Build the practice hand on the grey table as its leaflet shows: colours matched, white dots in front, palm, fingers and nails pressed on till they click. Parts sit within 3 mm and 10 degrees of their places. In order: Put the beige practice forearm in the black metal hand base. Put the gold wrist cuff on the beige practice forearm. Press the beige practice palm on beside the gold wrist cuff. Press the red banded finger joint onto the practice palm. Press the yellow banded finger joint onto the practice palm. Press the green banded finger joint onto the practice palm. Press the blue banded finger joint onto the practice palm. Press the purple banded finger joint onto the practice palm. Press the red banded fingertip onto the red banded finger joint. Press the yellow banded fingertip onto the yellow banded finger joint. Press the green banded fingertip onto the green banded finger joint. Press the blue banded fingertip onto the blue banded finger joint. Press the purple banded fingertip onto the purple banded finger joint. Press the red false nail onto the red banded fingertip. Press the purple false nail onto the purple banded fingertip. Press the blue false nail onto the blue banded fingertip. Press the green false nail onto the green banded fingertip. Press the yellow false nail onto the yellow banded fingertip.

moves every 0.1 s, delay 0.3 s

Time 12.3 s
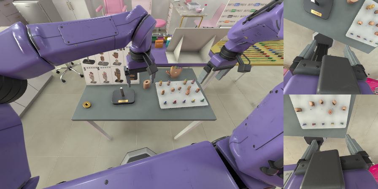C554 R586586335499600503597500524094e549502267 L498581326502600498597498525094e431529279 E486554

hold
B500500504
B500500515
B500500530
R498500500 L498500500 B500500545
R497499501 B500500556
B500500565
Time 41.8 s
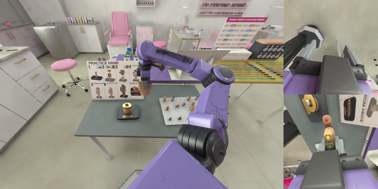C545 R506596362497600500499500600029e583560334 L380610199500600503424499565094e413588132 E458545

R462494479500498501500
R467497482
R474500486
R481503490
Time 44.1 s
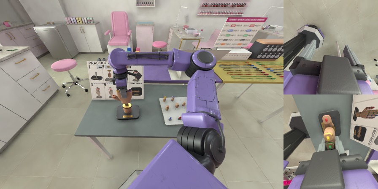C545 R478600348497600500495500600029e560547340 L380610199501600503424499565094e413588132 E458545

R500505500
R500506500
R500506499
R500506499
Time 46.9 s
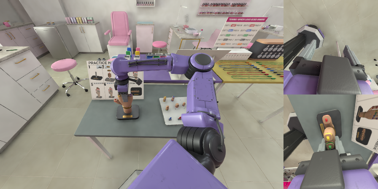C545 R479609348497600500495500600029e561550340 L380610199500600503424499565094e413588132 E458545

hold
hold
hold
R500499500500500500520
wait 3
R500501500
R500497499
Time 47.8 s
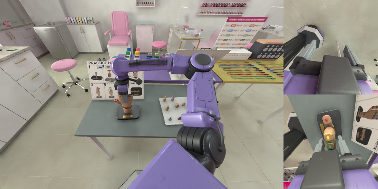C545 R479608348497600500495500600049e561550341 L380610199500600503424499565094e413588132 E458545

R500492499
R499487499
R500486500
R500489500
hold
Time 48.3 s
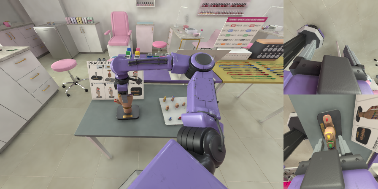C545 R479607348497600500496500600049e561550340 L380610199500600503424499565094e413588132 E458545

hold
hold
L500499500
R500497500e500499501 L500497500e500497500
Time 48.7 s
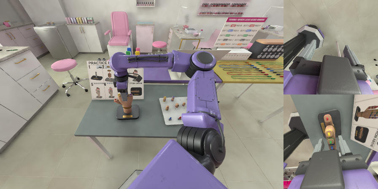C545 R479603348497600500496500600049e561548340 L380610199500600503424499565094e413588132 E458545

R500492500e500494501 L500492500e500492500
R500486500e501486500 L500486500e501486500
R500480500e500480500 L500480500e501480500
R500474500e500475500 L500475500e500476500
R500470500e500472499 L500470500e499472500
R500469500e500472499 L500468500e499472500
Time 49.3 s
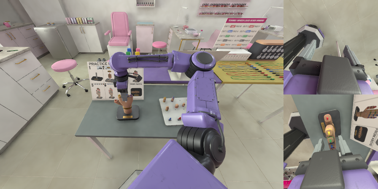C545 R479603348497600500496500600049e561548340 L380610199500600503424499565094e413588132 E458545

R500470500e500472499 L500469500e499472500
R500472500e501473499 L500472500e500474500
R500474500e501474500 L500475500e500475500
R500475500e501475500 L500475500e501475500
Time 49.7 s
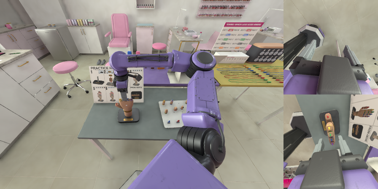C545 R479602348497600500495500600049e560548340 L380609199500600503424498565094e413587133 E458545

R500475500e501474500 L500475500e501474499
R500474500e500474500 L500474500e501474499
R500474500e500474500 L501474500e501474499
R500474500e500474500 L501474500e501474500
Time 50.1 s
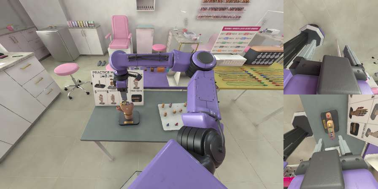C545 R479602348497600500495500600049e560548340 L380608199501600503424499565094e412587133 E458545

R500474500e501474500 L500474500e500474500
R500474500e501474500 L500474500e500475500
R500474500e501474500 L500474500e500474500
R500474500e501474500 L500474500e501474500
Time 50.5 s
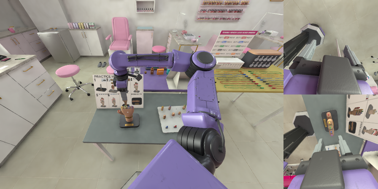C545 R479602348497600500495500600049e560548340 L380609199500600503424498565094e413587133 E458545

R500473500e501473500 L500473500e500473499
R500474500e501474500 L500473500e500474500
R500476500e501475500 L500476500e501475499
R500481500e501477501 L500481500e502478499
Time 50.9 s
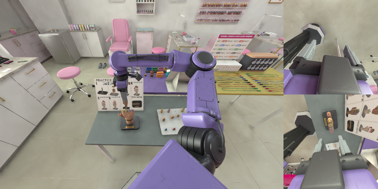C545 R479602348497600500495500600049e560548340 L380609199500600503424499565094e413587133 E458545

R500486500e501483501 L500487500e502483499
Re501490500 L500492500
hold
R500499500 L500499500
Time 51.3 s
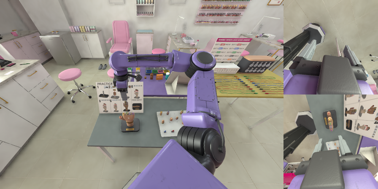C545 R479603348497600500495500600049e560548340 L380609199500600503424499565094e413588133 E458545

hold
hold
B500500497
B500500484
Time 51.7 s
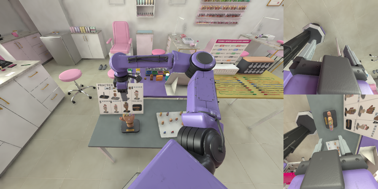C545 R479604348497600500495500600049e560548340 L380610199500600503424499565094e413588132 E458545

B500500466
R502500501 L501499502 B500500452
B500500449
L501499502 B500500455
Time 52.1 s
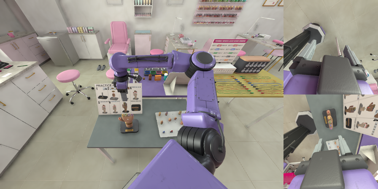C545 R479603348497600500495500600049e559548341 L380610199501600503424498565094e415588131 E458545

B500500471
hold
R497499498 L499501497
R498499498
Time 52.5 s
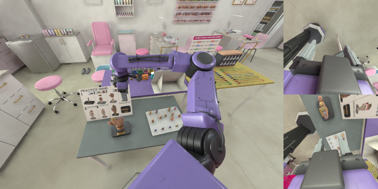C545 R479604348497600500496500600049e559548340 L380610199500600503424499565094e413588131 E458545

L500500499
hold
hold
hold
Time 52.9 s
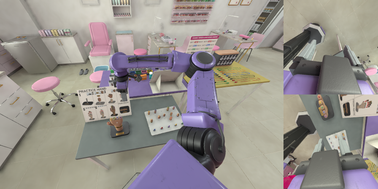C545 R479603348497600500495500600049e561548340 L380610200501600503424499565094e413588133 E458545

hold
R509500501500498500489
R521502504500495500500
R535510506500492500500
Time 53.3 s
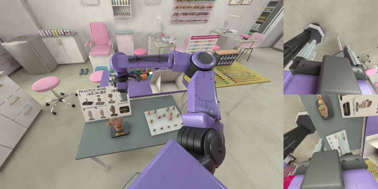C545 R479603348497600500495500600049e560548340 L380610199500600503424499565094e413588132 E458545

R544520508500490500500
R550530508500488500500
R551535508500488500500
R551539508500488499500
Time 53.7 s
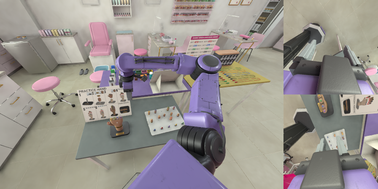C545 R488605350497600500489500599038e567551339 L380610199501600503424499565094e413588132 E458545

R551540508500488499500
R551541507500488499500
R551541507500488499500
R550541508500488499500
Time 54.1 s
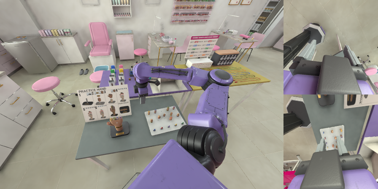C545 R506618353496600499474500596038e584565335 L380610199501600503424499565094e413588132 E458545

R550542509500488499500
R549542508500489499500e524531463
R549542507500489499500e521528462
R548542507500489499500
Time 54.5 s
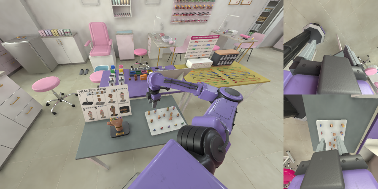C545 R525633356496600499459500591038e598581324 L380610199501600503424499565094e413588132 E458545

R547543508500489500500
R545545509501489500500
R544546508501490499500
R541545507501490499500e503520475
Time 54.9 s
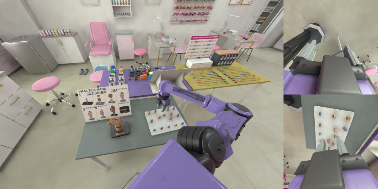C545 R542649359497600498446500584038e606592310 L380610199501600503424499565094e413588132 E458545

R538542507500491500500e501518479
R532537506501493500500e499516484
R526533505501495500500e498512490
R519528504501496499500e498509494
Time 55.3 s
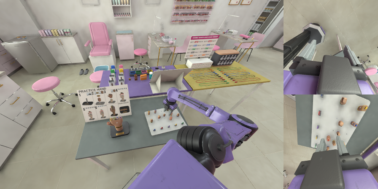C545 R558666362497600497436500576038e609599299 L380610199501600503424499565094e413588132 E458545

R514524503500497500500e497508497
R509519502500498500500
R506514501
hold
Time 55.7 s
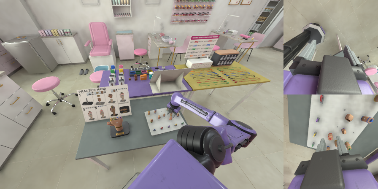C545 R567678364498600497430500572038e608604295 L380610199500600503424498565094e413588132 E458545

R502503500
hold
hold
hold
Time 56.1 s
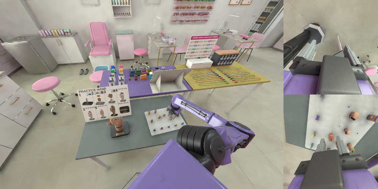C545 R569682365498600497429500571038e607606294 L380610199500600503424499565094e413588132 E458545

R503507503500497500500
R506514505500495500500
R506520504e496507502
R504522502e495509500
R502519499e496508500
R500514500e497505500
